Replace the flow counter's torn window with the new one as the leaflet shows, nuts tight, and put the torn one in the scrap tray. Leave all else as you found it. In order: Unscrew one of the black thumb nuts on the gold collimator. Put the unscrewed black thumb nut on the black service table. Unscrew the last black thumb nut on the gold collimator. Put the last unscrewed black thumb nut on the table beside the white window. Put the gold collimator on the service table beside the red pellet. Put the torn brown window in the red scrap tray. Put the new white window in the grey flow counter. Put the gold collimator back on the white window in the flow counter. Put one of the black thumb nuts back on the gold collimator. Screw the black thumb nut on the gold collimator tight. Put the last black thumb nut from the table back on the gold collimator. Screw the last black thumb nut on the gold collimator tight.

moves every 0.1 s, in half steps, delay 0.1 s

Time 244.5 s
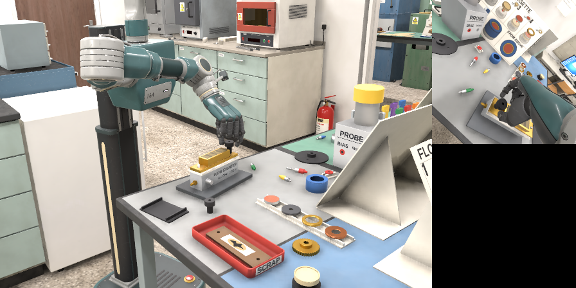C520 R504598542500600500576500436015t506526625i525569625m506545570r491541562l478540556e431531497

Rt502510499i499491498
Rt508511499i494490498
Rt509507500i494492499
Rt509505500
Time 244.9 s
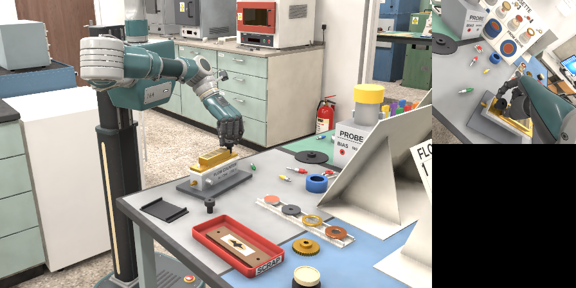C520 R504598542500600500576500436001t500536624i530559624m506545570r491541562l478540556e431531497

Rt509505499i495495498
Rt510505499i495495498
Rt511506498i494496497
Rt511506498i493495497
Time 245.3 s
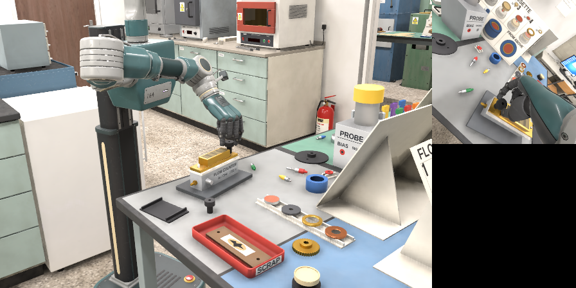C520 R504598542500600500576500436004t503533624i527560625m506545570r491541562l478540556e431530497

Rt512508497i493495497
Rt511509497i493493497
Rt510510497i496492498
Rt506500500i497501500
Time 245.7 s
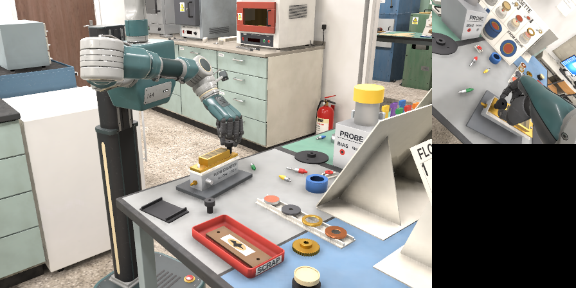C520 R504598542500600500576500436010t511529624i518565625m506545570r491541562l478540556e431531497

Rt503498500i498503500
Rt502495500i499505500
Rt499496500i501504500
Rt492499500i508502500
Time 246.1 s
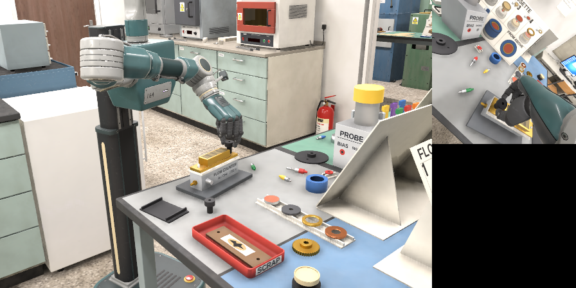C520 R504598542500600500577500436014t516527624i515568625m506545570r491541562l478540556e431531497

Rt485504500i513497500
Rt483508500i515493500
Rt490509500i510491500
Rt499509499i503491499
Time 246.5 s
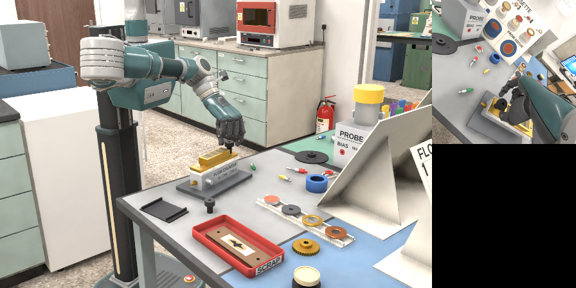C520 R504598542500600500576500436013t502528625i528567625m506545570r491541562l478540556e431531497

Rt507511499i496490498
Rt508510499i493490498
Rt509506500i495494499
Ri496495498
